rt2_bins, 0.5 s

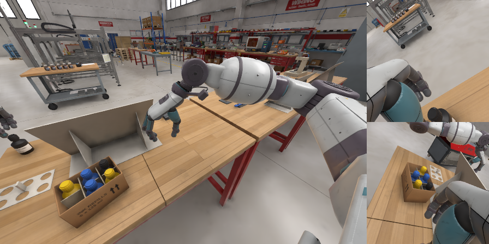R 571 -194 1035, 0 0 -100, 36 93 0, 54, tips 22 21 153, 30 95 154, 6 95 154. L 1056 374 997, 0 0 -100, -100 1 0, 54, tips 21 -21 153, 30 -95 154, 6 -96 154. Base. Head -34 34. Camera 227 -50 1346, 68 -46 -57, -56 -83 0

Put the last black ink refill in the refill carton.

0 128 128 128 128 128 128 139 128 128 128 128 128 128 128 128 128 129 127 120 128 128 128 150 128 123 128 128 130 128 128 129 128 128 128 128 128 128
